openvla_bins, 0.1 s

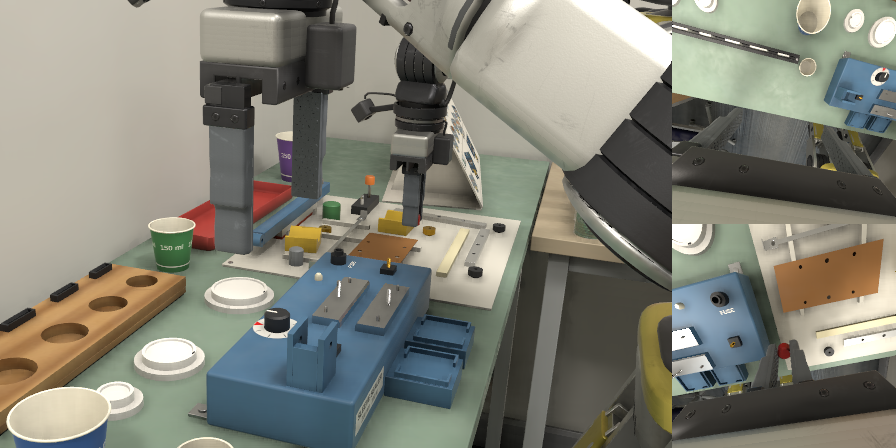R 104 -13 1069, -4 95 32, 31 -30 90, 17. L -39 -13 499, -4 95 32, 31 -29 90, 110. Base. Camera 1261, 4 -95 -32

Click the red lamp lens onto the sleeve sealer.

118 130 119 128 128 128 0 128 128 128 128 128 128 255 128 128 128
